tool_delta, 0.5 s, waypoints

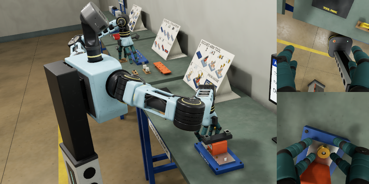R 218 756 1148, 0 100 0, 84 0 55, 41, tips 19 -29 131, 19 28 131, -19 23 130, -19 -24 130. L -122 526 1702, 0 100 0, 52 0 -85, 112, tips 19 66 131, 19 -66 131, -19 -66 131, -19 66 131. Base. Camera 807, -5 40 92, 99 12 0

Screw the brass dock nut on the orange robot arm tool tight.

R509497502500500464499t500500501i500499501m500504501r500496501 L500501500500500500500 B500500500
